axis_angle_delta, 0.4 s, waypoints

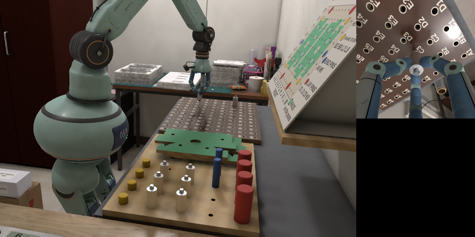R 338 371 959, 0 0 -100, -31 95 0, 15, tips 0 -15 145, 14 8 146, -13 8 146. Base. Camera 500 -1054 1311, -17 93 -32, 98 19 3

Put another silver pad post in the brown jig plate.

position: 0.0 0.1 -0.9; rotation: 0.97 -0.22 0.08 0.3; gripper: 0.0; thumb: 0.0 1.8 -1.0; index: -2.6 -1.5 -1.8; middle: 2.6 -1.3 -1.8
